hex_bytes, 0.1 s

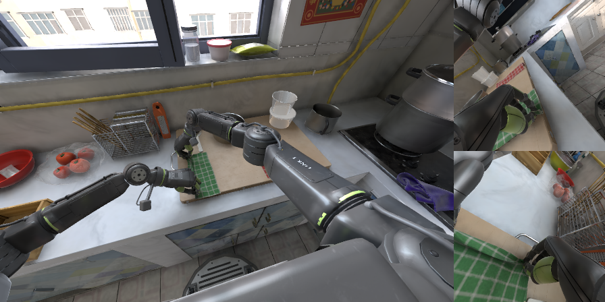R -181 558 467, 17 98 5, -98 18 -11, 0, tips 18 47 122, 21 60 126, 3 47 121, -10 43 56, -22 42 51. L -129 555 280, 21 98 6, -94 22 -26, 0, tips 18 -46 122, 25 -57 126, 3 -48 121, -10 -43 56, -22 -42 51. Base. Head -15 48. Camera 605, 0 74 67, 100 0 0

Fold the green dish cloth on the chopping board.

7FD8127FA89F7EA861FFF8008008008008008008008008008008008008008008007FF80F7FE8BE803802FFF800800800800800800800800800800800800800800800800800800800800
